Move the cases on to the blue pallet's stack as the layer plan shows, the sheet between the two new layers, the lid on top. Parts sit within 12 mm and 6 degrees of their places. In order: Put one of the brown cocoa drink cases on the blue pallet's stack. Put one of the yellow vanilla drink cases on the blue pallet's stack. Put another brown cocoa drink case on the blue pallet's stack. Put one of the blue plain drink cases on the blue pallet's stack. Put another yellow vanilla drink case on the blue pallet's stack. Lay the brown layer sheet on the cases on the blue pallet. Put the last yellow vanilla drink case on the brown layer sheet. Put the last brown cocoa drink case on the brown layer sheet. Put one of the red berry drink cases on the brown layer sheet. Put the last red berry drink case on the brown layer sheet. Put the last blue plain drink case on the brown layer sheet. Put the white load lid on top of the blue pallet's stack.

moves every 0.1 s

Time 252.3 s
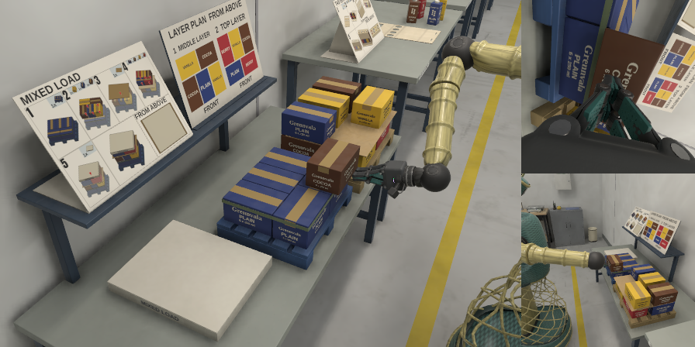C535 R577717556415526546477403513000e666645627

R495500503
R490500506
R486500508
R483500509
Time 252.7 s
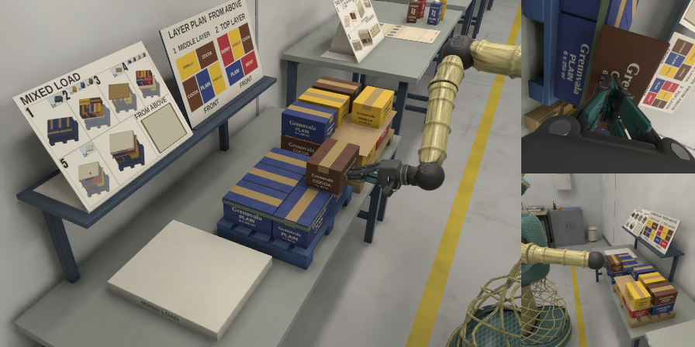C535 R573717559415526547477403513000e666644628

R480499510
R478499513
R478499513
R479499513
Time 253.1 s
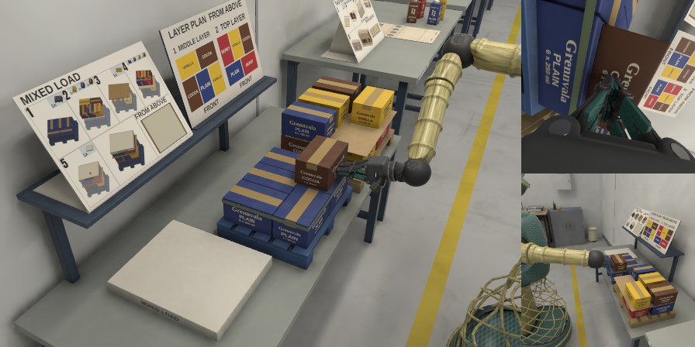C535 R564717564415526546477404513000e665642627

R478499511
R478500511
R478500511
R479501511
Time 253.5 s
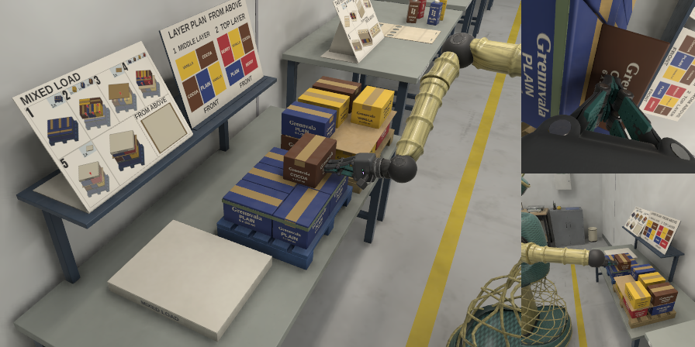C535 R556717568415526547477404512000e664641626

R479501511
R479501511e498502498
R479501512e498502498
R479501512e497501497
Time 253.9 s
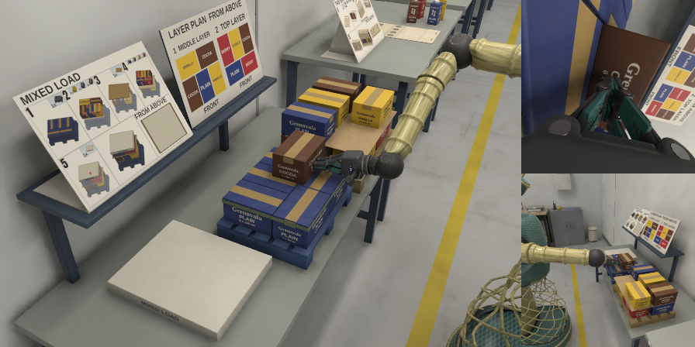C535 R546718573415526546477404513000e663642625

R478500512e496500496
R478500511e495500495
R479499511e496500496
R480499512e496500496
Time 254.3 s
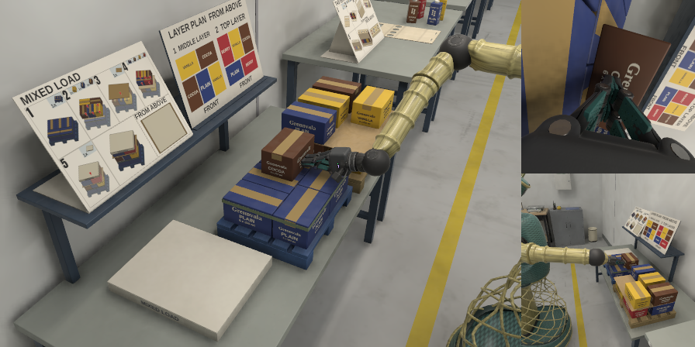C535 R537718578415526546477404513000e661642623

R480499512e497502496
R480499511
R482500509
R487500507
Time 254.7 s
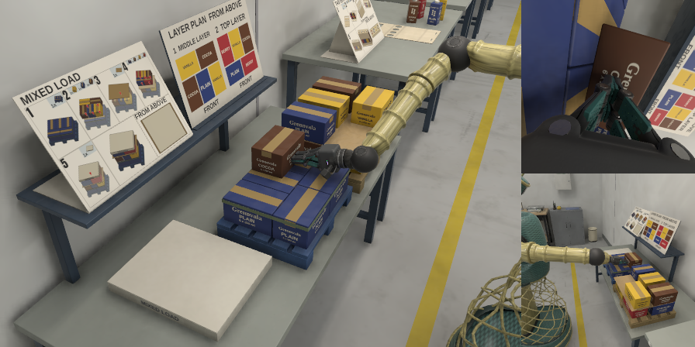C535 R530717582415526546477403512000e660642621

R492500505
hold
hold
hold
R505498498
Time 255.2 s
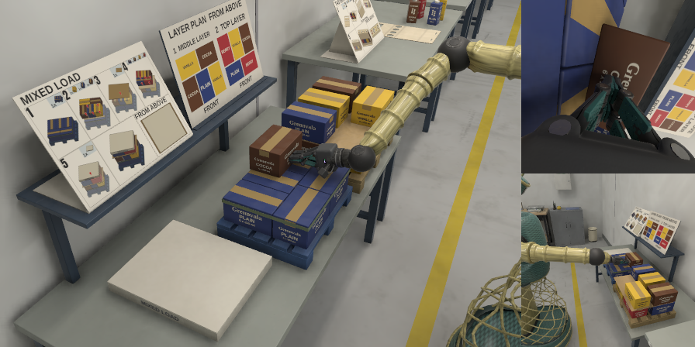C535 R528717583415526546477403512000e659642621

R511496497
R516489501499500498500
R518481510498500496500
R520474522497500494500
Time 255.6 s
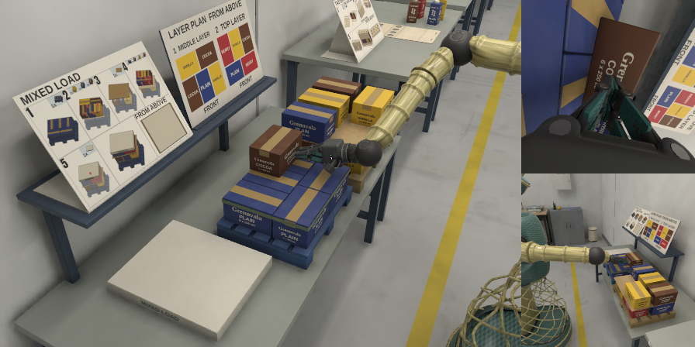C535 R534713584416529546474404514000e663637625

R522471531497500493500
R524469537496500493500
R525470540495500492500e540465529
R527474543495500492500e542468527
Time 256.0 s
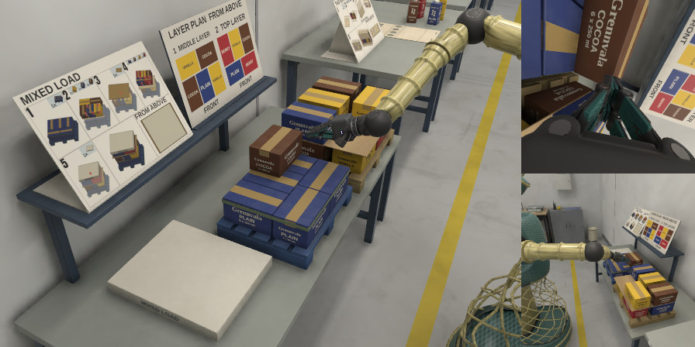C535 R544700599420540544465408519000e677622637

R528479545496500492500e540471523
R528485546496500491500e539472520
R528493546496500491500e538478518
R528497546495500492500
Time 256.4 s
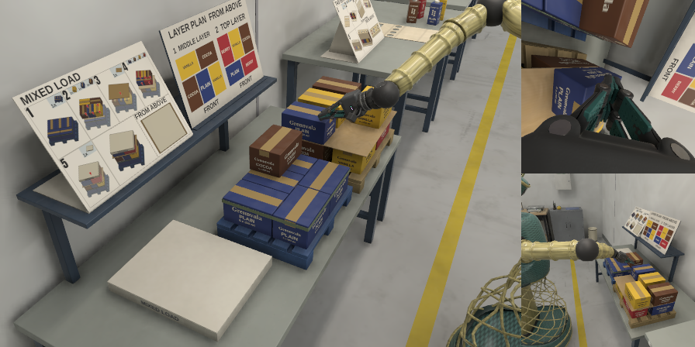C535 R557694619425552541454415524000e695611646

R527498546495501492500
R528499545496501492500
R529500543496500492500
R530500544496500492500e533483508
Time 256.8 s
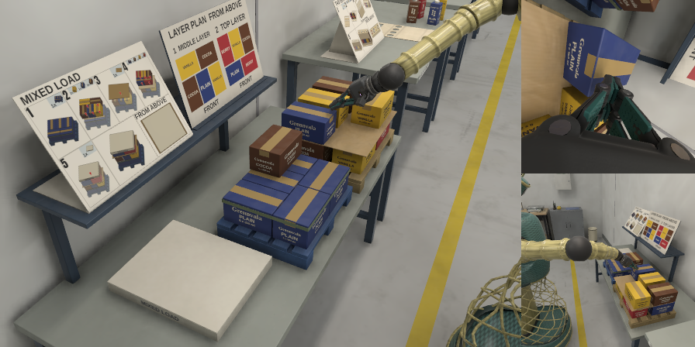C535 R569694638432562538445422530000e709603651

R529500546496500492500e530484506
R529500545496500492500e528482504
R529499544496500492500e525481502
R530499544496501492500e522483501
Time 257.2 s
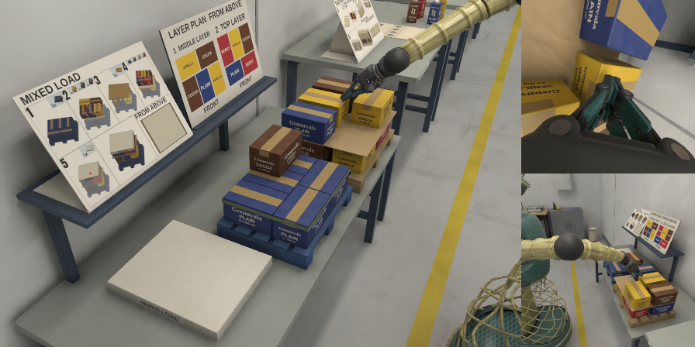C535 R582694657439572534437430534000e722596653

R529499545496501492500e519485500
R527499546496500492500e518488500
R524499542496500493500
R518499530497500495500
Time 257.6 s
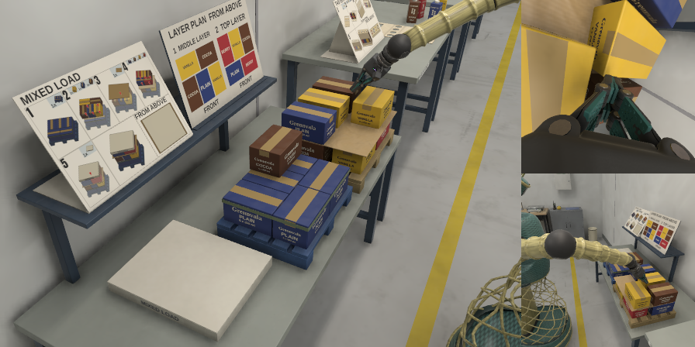C535 R594694676447580529430440538000e730592654

R512499520498500496500
R506499509
hold
hold
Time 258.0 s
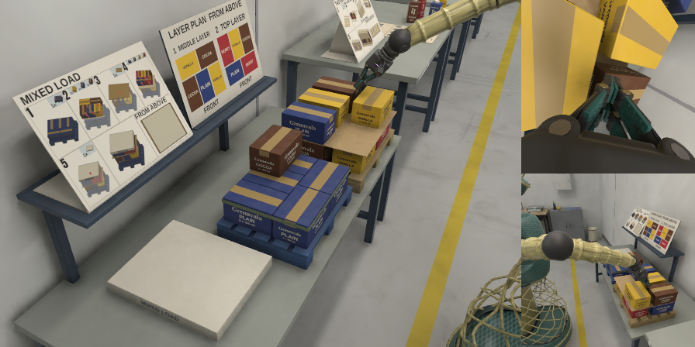C535 R597694682450582527428443540000e733592654

hold
hold
hold
R499507500
R498514500500501500500
